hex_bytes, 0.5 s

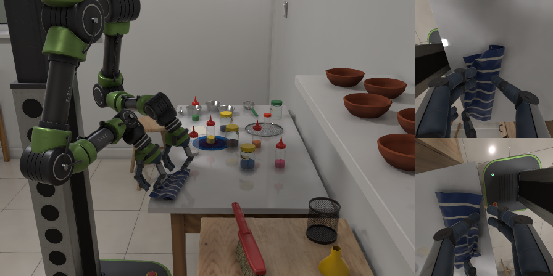R -198 694 1310, 3 100 0, -99 3 11, 12, tips 0 -15 146, 12 14 147, -12 14 147. L -115 678 1419, -3 100 0, 97 3 -22, 25, tips 0 21 145, 12 -21 146, -12 -21 146. Base. Camera 728, 0 37 93, 100 1 0

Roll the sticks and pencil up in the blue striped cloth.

7E580478876E8127FEE6C8008008008008008008008008007F47EF8027E781281CD998007D37EF8008217FA800811804800800800
